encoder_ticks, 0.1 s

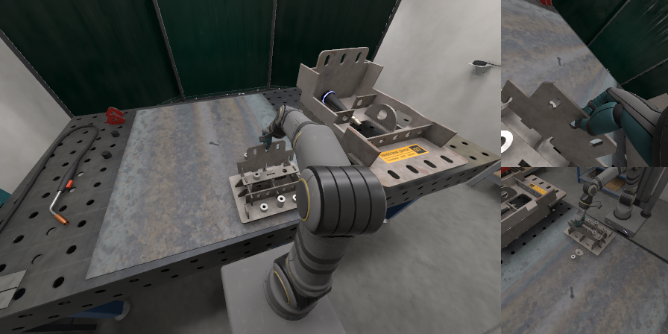R joints -7 1 -24 106 17 38 -27, 498 -87 189, 0 0 -100, 100 0 0, 0, tips 14 37 103, 17 42 105, 3 46 105. Torso joints 506. Base. Camera 17 134 628, 65 -21 -73, -30 -95 0
1968,2063,1774,3256,2241,2480,1743,0,14,37,103,17,42,105,3,46,105,506,0,0,2048

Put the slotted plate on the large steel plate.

1967,2052,1776,3220,2219,2525,1768,0,17,64,86,16,23,94,4,36,100,506,0,0,2048
